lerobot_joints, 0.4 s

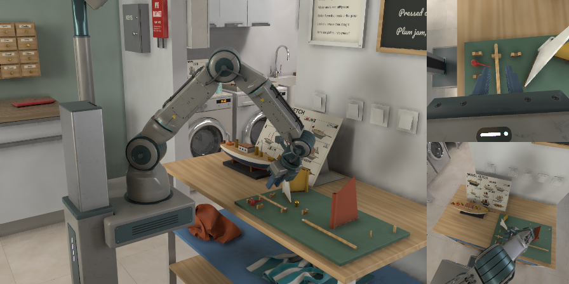R joints 42 37 6 105 27 64 -145, 458 -180 93, 0 58 -81, 100 1 0, 28. Torso joints 553. Camera -511 -1269 671, 53 80 -28, 84 -55 0
{"j1.pos": 42.4, "j2.pos": 36.9, "j3.pos": 6.0, "j4.pos": 104.8, "j5.pos": 26.9, "j6.pos": 64.3, "j7.pos": -144.7, "grip.pos": 25, "t1.pos": 553.3}

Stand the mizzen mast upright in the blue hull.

{"j1.pos": 42.7, "j2.pos": 40.2, "j3.pos": 6.3, "j4.pos": 105.3, "j5.pos": 27.3, "j6.pos": 60.8, "j7.pos": -146.3, "grip.pos": 25, "t1.pos": 553.3}
